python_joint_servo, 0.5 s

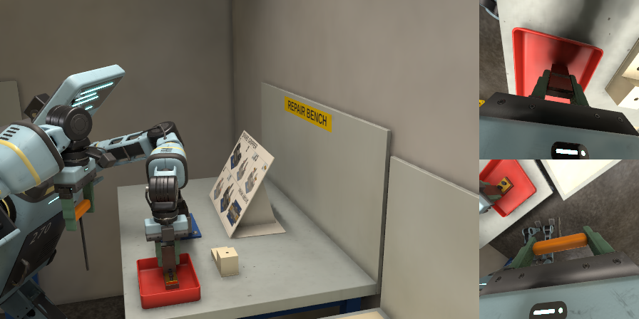R joints 153 58 -82 114 -57 114 -121, 380 -283 1142, 0 1 -100, 10 -100 -1, 89. L joints 137 4 -106 87 -72 77 13, 485 -42 917, 0 0 -100, 90 43 0, 36. Torso joints 364. Base. Camera 913 -1184 1546, -18 94 -28, 98 19 -2
right.servo_j([2.677, 1.015, -1.432, 1.982, -0.994, 1.990, -2.120])
right.gripper.move(0.089)
left.servo_j([2.389, 0.073, -1.844, 1.511, -1.259, 1.345, 0.233])
left.gripper.move(0.036)
torso.move(0.364)
base.move(0.000, 0.000, 0.000)

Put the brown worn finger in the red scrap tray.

right.gripper.move(0.079)
left.servo_j([2.392, 0.073, -1.841, 1.510, -1.256, 1.348, 0.232])
left.gripper.move(0.060)
